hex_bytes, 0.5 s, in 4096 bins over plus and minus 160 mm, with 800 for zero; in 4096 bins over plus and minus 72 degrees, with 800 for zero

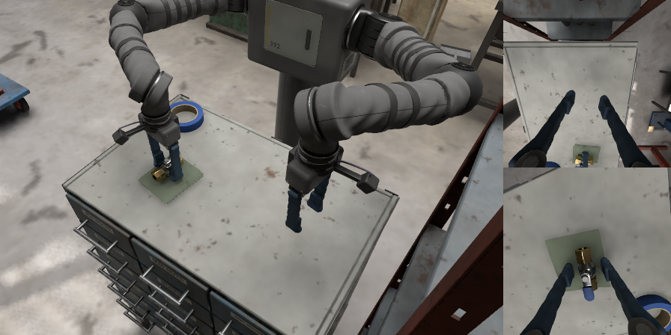R -204 751 668, 0 100 0, -72 0 70, 56. L 110 623 438, 0 100 0, -69 0 -72, 50. Camera 778, 1 75 66, 100 -1 0

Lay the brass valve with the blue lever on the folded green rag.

74F8684248008008008BC80080080080080080098B
